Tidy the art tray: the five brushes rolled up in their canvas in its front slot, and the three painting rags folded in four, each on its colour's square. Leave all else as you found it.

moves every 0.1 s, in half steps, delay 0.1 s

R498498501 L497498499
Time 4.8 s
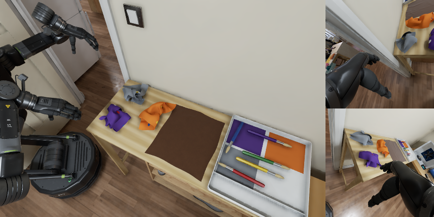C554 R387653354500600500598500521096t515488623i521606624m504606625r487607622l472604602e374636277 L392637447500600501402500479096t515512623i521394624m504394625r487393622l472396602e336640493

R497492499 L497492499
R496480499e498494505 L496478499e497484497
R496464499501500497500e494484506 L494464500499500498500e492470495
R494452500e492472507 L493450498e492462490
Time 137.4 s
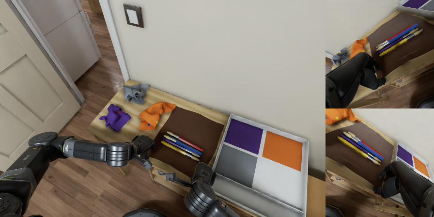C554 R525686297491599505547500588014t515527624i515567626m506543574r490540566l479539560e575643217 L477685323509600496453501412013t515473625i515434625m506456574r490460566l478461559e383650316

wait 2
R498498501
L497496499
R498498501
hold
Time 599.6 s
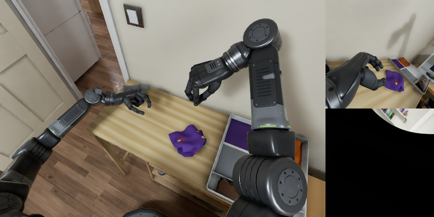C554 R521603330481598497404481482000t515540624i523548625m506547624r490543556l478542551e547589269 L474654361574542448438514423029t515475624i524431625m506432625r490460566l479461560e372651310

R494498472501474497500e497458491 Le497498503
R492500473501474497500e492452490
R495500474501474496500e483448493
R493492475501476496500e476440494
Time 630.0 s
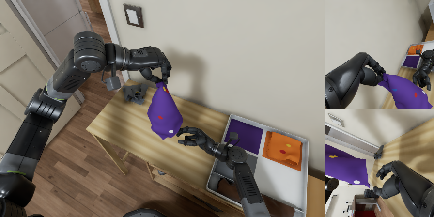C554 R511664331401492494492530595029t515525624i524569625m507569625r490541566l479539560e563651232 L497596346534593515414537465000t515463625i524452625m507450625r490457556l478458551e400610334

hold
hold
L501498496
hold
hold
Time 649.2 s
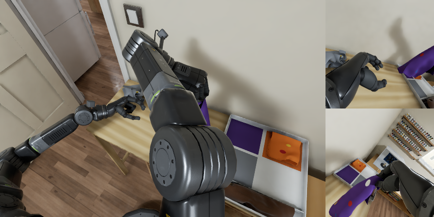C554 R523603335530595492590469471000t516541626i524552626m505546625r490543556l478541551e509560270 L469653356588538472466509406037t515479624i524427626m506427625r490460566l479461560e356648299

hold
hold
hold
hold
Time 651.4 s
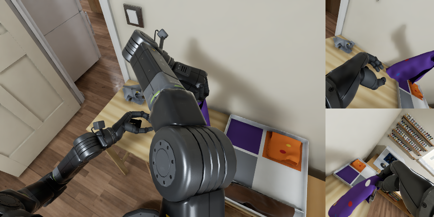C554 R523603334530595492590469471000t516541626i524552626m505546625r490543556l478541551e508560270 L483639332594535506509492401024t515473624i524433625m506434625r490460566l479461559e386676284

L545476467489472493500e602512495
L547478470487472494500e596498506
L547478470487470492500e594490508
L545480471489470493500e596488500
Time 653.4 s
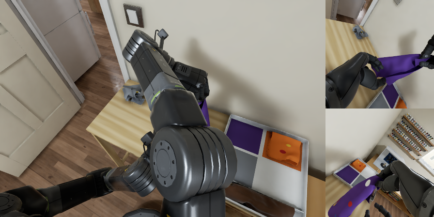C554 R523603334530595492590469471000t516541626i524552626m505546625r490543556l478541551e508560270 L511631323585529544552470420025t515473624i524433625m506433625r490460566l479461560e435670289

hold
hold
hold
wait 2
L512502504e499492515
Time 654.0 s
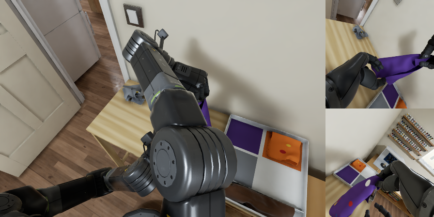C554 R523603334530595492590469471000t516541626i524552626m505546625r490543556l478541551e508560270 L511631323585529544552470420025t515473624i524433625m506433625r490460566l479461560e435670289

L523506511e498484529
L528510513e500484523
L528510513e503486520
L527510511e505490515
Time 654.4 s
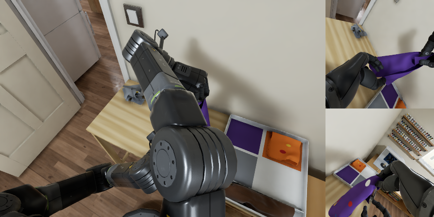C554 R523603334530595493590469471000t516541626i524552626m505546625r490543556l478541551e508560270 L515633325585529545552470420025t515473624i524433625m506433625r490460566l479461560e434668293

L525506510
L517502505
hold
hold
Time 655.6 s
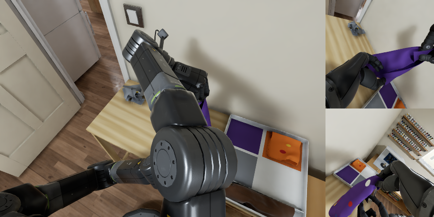C554 R523603334530595492590469471000t516541626i524552626m505546625r490543556l478541551e508560270 L520634328585529544552470420025t515473624i524433625m506433625r490460566l479461560e436666295

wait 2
Lt500498500i500502500m500501500
Lt500495500i500505500m500505500
Lt500495500
Lt500495500i500505500m500505500
Lt500496500i500505500m500505500
Lt500496500i500505500m500505500
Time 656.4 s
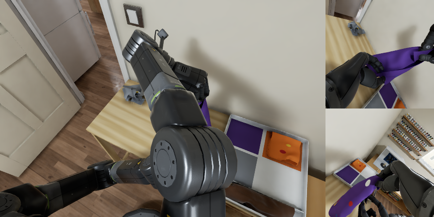C554 R523603334530595492590469471000t516541626i524552626m505546625r490543556l478541551e508560270 L520634328585529544552470420015t515468624i524438625m506438625r490460566l479461560e436666295

Lt500496500i500505500m500505500
Lt500496500i500505500m500505500
Lt500496500i500506500m500505500
Lt500495500i500506500m500505500
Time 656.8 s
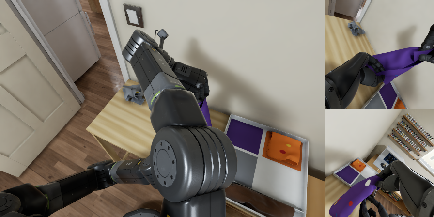C554 R523603334530595492590469471000t516541626i524552626m505546625r490543556l478541551e508560270 L520634328585529544552470420004t515464624i524444626m506444625r490460566l479461560e436666295

Lt500495500i500506499m500505500
Lt500495500i500506499m500505500
Lt500493499m500505499
Lt500494499i499504499m500503499
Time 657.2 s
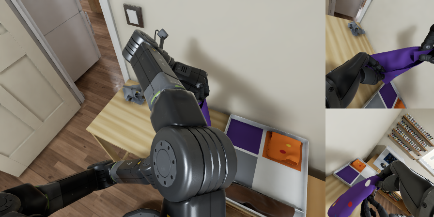C554 R523603334530595492590469471000t516541626i524552626m505546625r490543556l478541551e508560270 L520634328585529544552470420000t515461625i525449626m507449626r490460566l479461560e436666295

Lt500491497i498505499m499504498
Lt501485495i497507497m499507496r500500497l501500497
Lt501481493i496509496m499509495
Lr500500497
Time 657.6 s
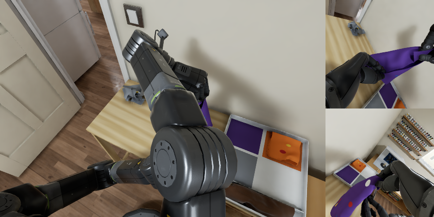C554 R523603334530595492590469471000t516541626i524552626m505546625r490543556l478541551e508560270 L520634328585529544552470420000t515460625i525449626m506451626r490460565l479461559e436666295

Lr500500497l501500497
Lr500500497
Lr500500497
Lr500500497l500500498
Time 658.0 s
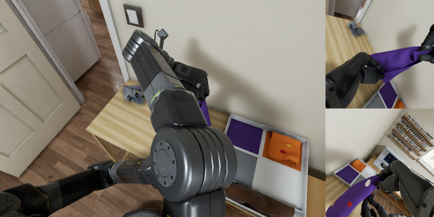C554 R523603334530595492590469471000t516541626i524552626m505546625r490543556l478541551e508560270 L520634328585529544552470420000t515459625i524449626m507451626r490460561l480461555e436666295

Ll500500498
Lr500499497
Ll500499499
Ll500499499
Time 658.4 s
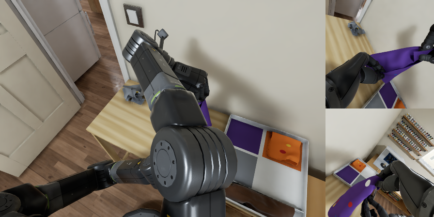C554 R523603334530595492590469471000t516541626i524552626m505546625r490543556l478541551e508560270 L520634328585529544552470420000t515459625i524449626m507451626r491460558l479461553e436666295

Lr499499499
Ll500499499
Lr499499499
Lr500498499l500499499
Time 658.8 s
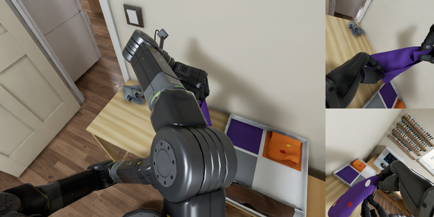C554 R523603334530595492590469471000t516541626i524552626m505546625r490543556l478541551e508560270 L520634328585529544552470420000t515459625i524449626m507451626r490459557l479460552e436666295

hold
hold
hold
hold
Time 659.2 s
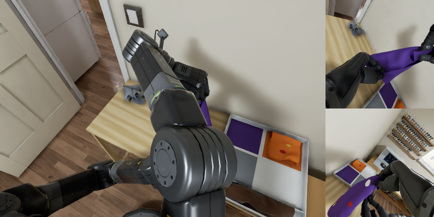C554 R523603334530595492590469471000t516541626i524552626m505546625r490543556l478541551e508560270 L520634328585529544552470420000t515459625i524449626m507451626r490457556l478459551e436666295

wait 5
R501500496503494501500 L492498501503506501500
R504504492505488502500 L483496506504512505500
R505504490507482502500e541474479 L476494511507518508500
R505504490507476502500e555478476 L471492513508522510500
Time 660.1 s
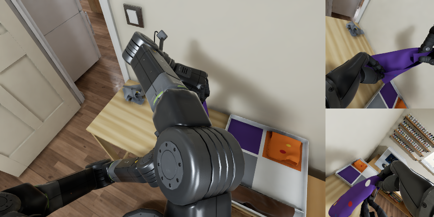C554 R523604334530595495592470474000t516541626i524552626m505546625r490543556l478541551e511558268 L518634328586530541549472418000t515459625i524449626m507451626r490457556l478459551e433667297

R505506490508474504500e561484476 L467492516508522510500
R505508490510474505500e561488476 L469490515510524509500
R507506489510476505500e561494476 L469490515510524509500
R507506489508476504500e554494474 L469492515508524510500
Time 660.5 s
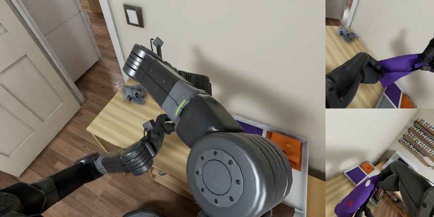C554 R524606333528596507596473490000t516541626i524552626m505546625r490543556l478541551e523554263 L512633331590534528536480409000t515459625i524449626m507451626r490457556l478459551e421666303

R509508488508474504500 L469494515509524512500
R509506488510474503500 L471492515510522509500
R507506489510474503500 L472492512510522509500
R507508489510474503500 L472492512508524510500e437472527
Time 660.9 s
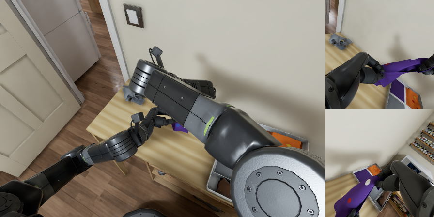C554 R526608331523596518597476507000t516541626i524551626m505546625r490543556l478541551e534552257 L506632335591540515521489403000t515459625i524449626m507451626r490457556l478459551e408663308

R509508488508476504500 L471492515508524510500
R509506490508476504500 L469490515510522509500
R509506488510474503500 L469490515510522511500
R509508488510474503500 L474490511509522512500
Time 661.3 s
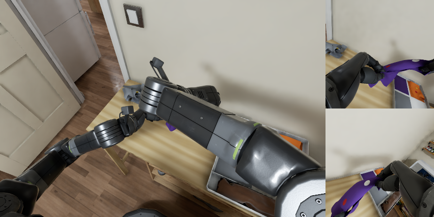C554 R527610330516595527594477524000t516541626i524551626m505546625r490543556l478541551e543551251 L499631337589546502504496400000t515459625i524448626m507451626r490457556l478459551e395657313

R509508488510474503500 L482488509512520515500
R509508490508474504500e540506464 L489488506514516516500
R511508490508474504500e540506462 L495486504515514518500
R511508490510474503500 L497488503513514519500
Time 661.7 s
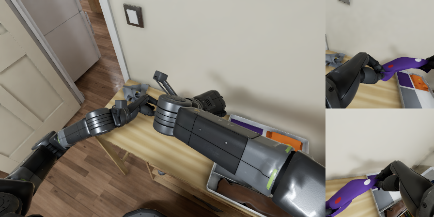C554 R528612329508593536589477540000t516542625i524551626m505546625r490543556l478541551e553553244 L495630340583555494490504401000t515459625i524448626m507451626r490457556l478459551e387650317

R509508490510474503500 L497488503513512519500
R507510489508474504500 L497488503515512518500
R504512488502474499500 L496486501515514518500
R500516487496474495500 L496486501515514518500
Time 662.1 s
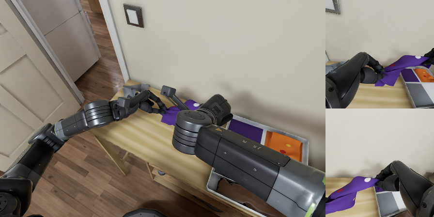C554 R530614327498591542580476556000t516542625i524551626m505546625r490543556l478541551e562556236 L494628341574567493479512403000t515459625i524448626m507451626r490457556l478459551e387643321

R497518486495476493500 L497486503515512518500
R497520486494476494500 L496488501515512518500
R498518488493474492500e513506483 L496488501515512518500
R498518488493474492500e509504484 L496488501515512518500
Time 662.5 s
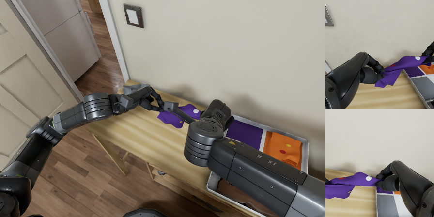C554 R530619325494592538567475570000t516542625i524551626m505546625r490543556l478541551e567560232 L493626342563577494468519407000t515459625i524448626m507451626r490457556l478459551e388637325

R496516489494478494500 L496490501515512518500
R496516489495480493500 L497490499512510515500
R497512491496484495500 L500490500509508512500
R500506494497490497500 L500494500507506508500
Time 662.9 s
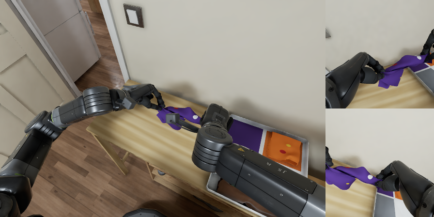C554 R529623323493594533552475582000t516542625i524552626m505546625r490543556l478541551e569561229 L492625342552585497457523413000t515459625i524448626m507451626r490457556l478459551e389632327

R499502496499494498500 L497494499
L497496497
R499498496500500500500
hold
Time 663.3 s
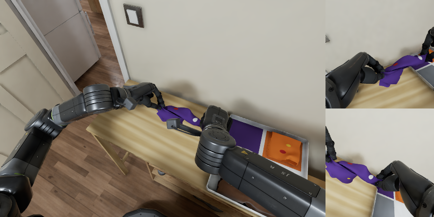C554 R529624322493595531547476585000t516542625i524552626m505546625r490543556l478541551e570562228 L492624343549587498454524415000t515459625i524448626m507451626r490457556l478459551e389630328

hold
hold
hold
hold
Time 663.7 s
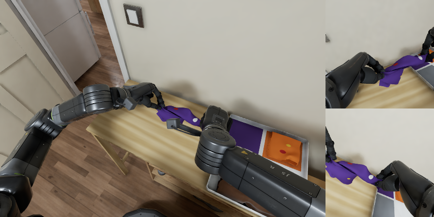C554 R529624322493595531547476585000t516542625i524552626m505546625r490543556l478541551e570562228 L492624343549587498454524415000t515459625i524448626m507451626r490457556l478459551e389630328

hold
hold
hold
hold
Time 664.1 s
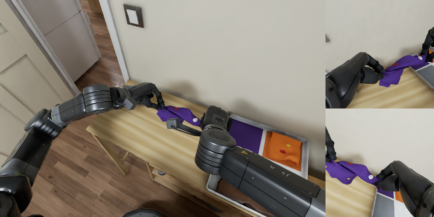C554 R529624322493595531547476585000t516542625i524552626m505546625r490543556l478541551e570562228 L492624342549587498454524415000t515459625i524448626m507451626r490457556l478459551e389630328

hold
hold
hold
hold
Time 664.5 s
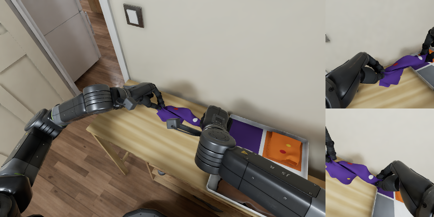C554 R529624322493595531547476585000t516542625i524552626m505546625r490543556l478541551e570562228 L492624342549587498454524415000t515459625i524448626m507451626r490457556l478459551e389630328

hold
hold
hold
hold
hold
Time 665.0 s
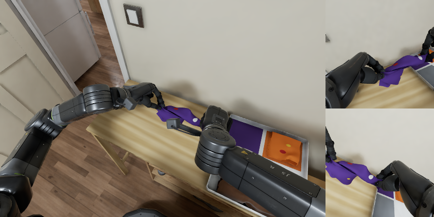C554 R529624322493595531547476585000t516542625i524552626m505546625r490543556l478541551e570562228 L492624343549587498454524415000t515459625i524448626m507451626r490457556l478459551e389630328

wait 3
Rt501516494i498492497m500495497
Rt500505497i500501499m501504499r500498502l500499501
Rt499490499i500512500m501517501r500499504l501498505
Rt499483499i499516500m501521501r500499506l501498508
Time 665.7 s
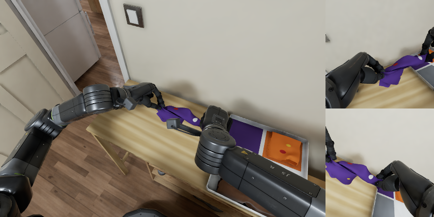C554 R529624322493595531547476585000t516542625i525552626m506547625r490543556l478541551e570562228 L492624343549587498454524415000t515459625i524448626m507451626r490457556l478459551e389630328

Rt498480500i499517500m500521501r500499505
Rt499488500i499508499m500510500
Rt500496500m500503500r500500502l500500502
Rm500499500r500500502
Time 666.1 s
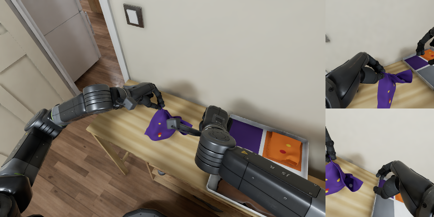C554 R529624322493595531547476585030t515524624i524570626m506570625r490541563l479539559e570562228 L492624343549587498454524415000t515459625i524448626m507451626r490457556l478459551e389630328

Rt500501500 L501496497
R501500496502502506500r500500502 L502492499500494500500
R504500494504504511500r500499501 L504488499502488499500e515490505
R507502491506506517500r500499501 L508484497503482501500e527484509
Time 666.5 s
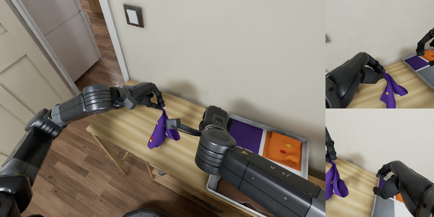C554 R529624322492595531548476584030t515524624i523569625m506569625r490541565l479539560e570562228 L492624343549587499455524414000t515459625i524448626m507451626r490457556l478459551e390630328

R509504488507508519500 L510480498503478501500
R509504488507508519500 L510480498502478499500
R507502489507508519500 L510482498502478499500
R505504490507508519500 L508482499502478499500
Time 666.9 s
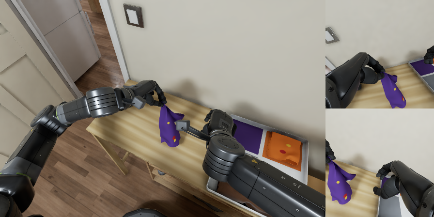C554 R530625321481591536555479581029t515525624i523569625m506569625r490540566l479539560e574567224 L494620343549587508469526409000t515459625i524448626m507451626r490457556l478459551e397627330

R505504490509508520500 L509482501503478501500
R505504490509506520500e515522477 L509480501503478501500
R505504490507506519500 L510482498503478501500
R507504489507508519500 L509486497501478504500
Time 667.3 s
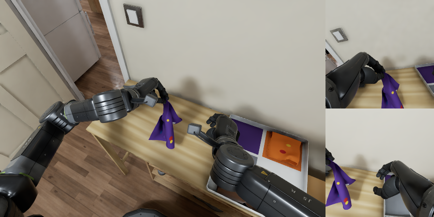C554 R531626319470585543563483576029t515525624i523569625m506569625r490540566l479539560e578572219 L496616344547587517484527405000t515459625i524448626m507451625r490457556l478459551e405624332

R504506488507508521500 L508490497499480509500
R504504488507508521500 L508492497499480509500
R505504490507508519500 L508492499499480509500e539470501
R503504490507508519500 L506492500499480509500e533456503
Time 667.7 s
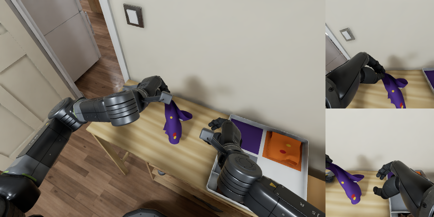C554 R532627317461578549569490572029t515525624i523569625m506569625r490540566l479539560e581578214 L498615344539589523498526404000t515459625i524448626m507451625r490457556l478459551e415620332

R497504491508508516500 L506490498499480509500e523438505
R491504493507512514500 L508492497499480509500e517418505
R485504495507516514500 L506490500499480509500e511406502
R482508496507516512500 L504492501497480510500e513406495
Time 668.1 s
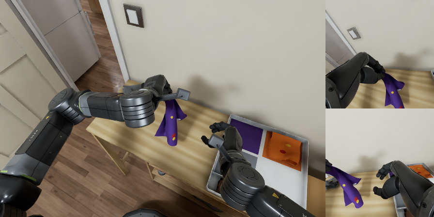C554 R532628316455570556575495566029t515525624i523569625m506569625r490540566l479539560e583583212 L500613344529591528511526404000t515459625i524448626m507452625r490457556l478459551e421607333

R480506499507518512500 L504490501497480510500e519416489
R480506497507518512500 L506490500499480509500e524428485
R480508497506518511500 L504494499499480509500e527432480
R478506497506516511500e498528530 L506492498499480509500e528436477
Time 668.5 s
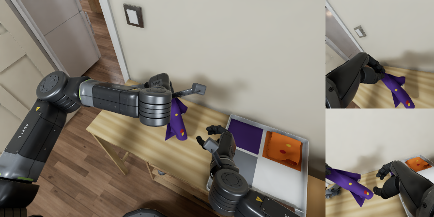C554 R529630315457562565583500555029t515525624i523569625m506569625r490540566l479539560e583586216 L501612345518594530524526406000t515459625i524448626m507452625r490457556l478459551e425589331

R480508497506516511500e499540532 L506494500497480510500e532450476
R480502497507518512500e497540533 L506488500499480509500e533450473
R477508495507518512500e496544536 L506494500499480509500e534454471
R478506497507518512500e492546537 L506492500499480509500e536462470
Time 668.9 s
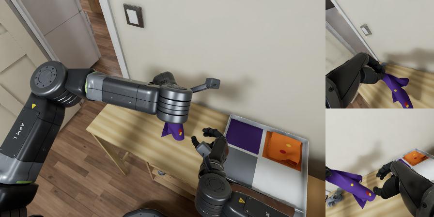C554 R525631315461556573590505544029t515525624i523569625m506569625r490540566l479539560e583593223 L503611345507595531536527411000t515459625i524448626m507452625r490457556l478459551e432577326

R478506497506518511500e490546538 L506492500499480509500e535466468
R478506497506518511500e486550539 L506492500499480509500e536468466
R476506498507518512500e484550538 L506490500499480509500e538472463
R478508499507516512500e481552537 L506492500497480510500e538474463
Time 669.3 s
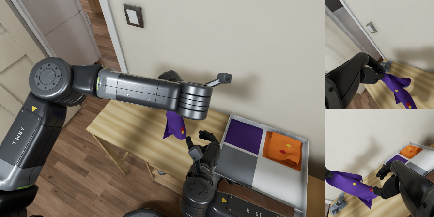C554 R521633315466549581594512532029t515525624i523569625m506569625r490540566l479539560e580603231 L504610345496595531547529417000t515459625i524448626m507452625r490457556l478459551e440569319

R478508499506516511500e476568534 L504492501499480509500i497511496e540478462
R478506497506518511500e472580534 L507492502499480509500e541484460
R478506497509518512500e467580531 L507492502499482509500e543488459
R480506499508516510500e468570524 L504494501498484507500e540494462
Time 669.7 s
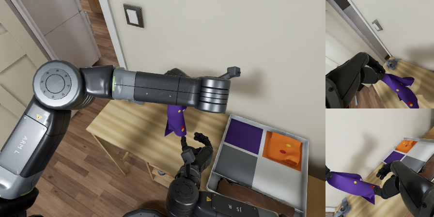C554 R517634315473542586596519521029t515525624i523569625m506569625r490540566l479539560e575617239 L506609346484595528557532424000t515459625i524448626m507453625r490457556l478459551e449564310

R484504497505514509500e469558520 L503492501499486504500e535496468
R487502498503510508500e475542513 L503494501499488504500e528500473
R489502500503508503500e484526510
R493500498503504501500e491512505 L499498498501496502500
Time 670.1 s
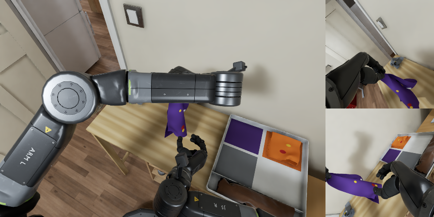C554 R515635315479537590596526512029t515525624i523569625m506569625r490540566l479539560e569630243 L507608346477594525564534431000t515459625i524449626m507453625r490457556l478459551e456563303

hold
hold
hold
hold
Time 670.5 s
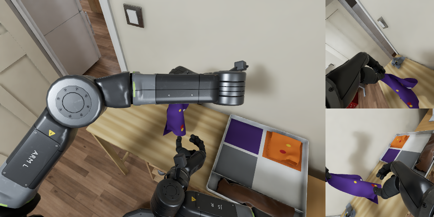C554 R514636315481536591596526510029t515525624i523569625m506569625r490540566l479539560e568631244 L507608346476594524564534432000t515459625i524449626m507453625r490457556l478459551e458564302

hold
R494498502 L494498500
R492498503 L492498501
hold
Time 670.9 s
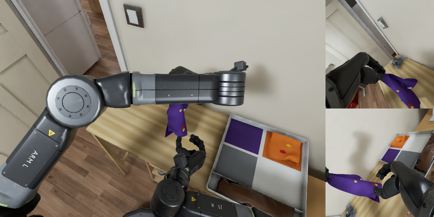C554 R514636315481536591596526510029t515525624i523569625m506569625r490540566l479539560e568631244 L507608346476594524564534432000t515459625i524449626m507453625r490457556l478459551e457564303

hold
hold
hold
hold
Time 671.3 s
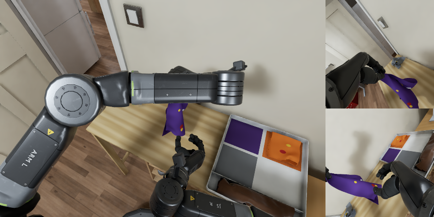C554 R514636315481536591596526510029t515525624i523569625m506569625r490540566l479539560e567632245 L507608346476594524564534432000t515459625i524449626m507453625r490457556l478459551e457563303

hold
hold
hold
hold
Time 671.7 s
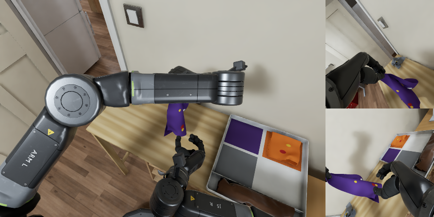C554 R514636315481536591596526510029t515525624i523569625m506569625r490540566l479539560e567632245 L507608346476594524564534432000t515459625i524449626m507453625r490457556l478459551e457564303

hold
hold
hold
hold
